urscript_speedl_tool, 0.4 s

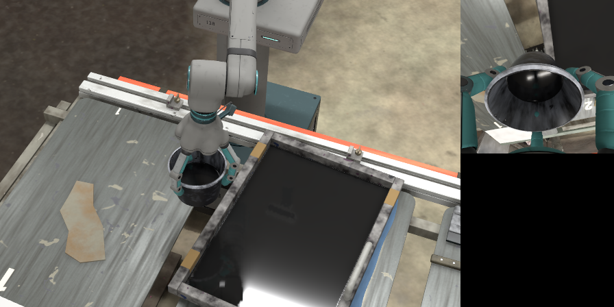R -50 1417 1157, -7 99 -12, 36 -9 -93, 113, tips 0 -69 179, 54 31 179, -59 33 179. Camera 1592, 1 76 65, 100 -2 0

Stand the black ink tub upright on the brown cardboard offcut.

speedl(in_tool([-0.227, -0.084, 0.016, 0.00, 0.00, 0.00]), a=5)
rq_move(119)
set_thumb([0.000, 0.000, 0.000])
set_index([0.000, 0.000, 0.000])
set_middle([0.000, 0.000, 0.000])
